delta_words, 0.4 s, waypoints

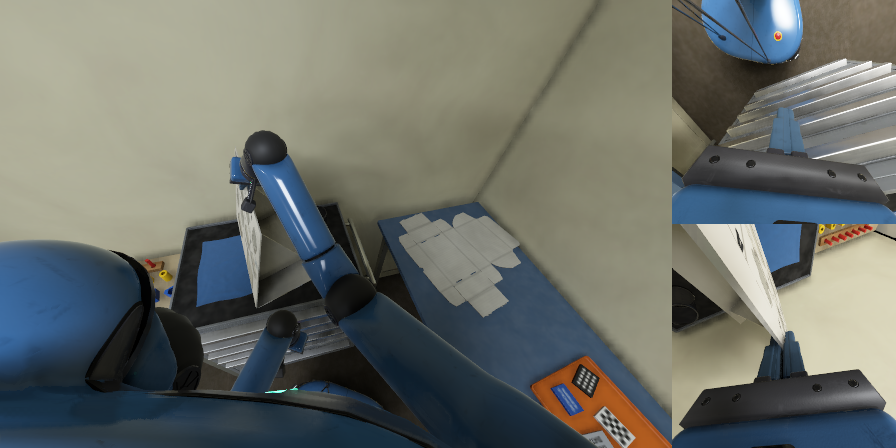R -243 415 486, -50 74 45, -86 -40 -31, 7. L -135 840 182, 0 100 0, -95 0 30, 0. Base. Camera 964, 0 77 64, 100 0 0

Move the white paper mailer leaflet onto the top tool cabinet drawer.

R right 1 up 1 tipaway 0 close 7 L right 1 B500500515
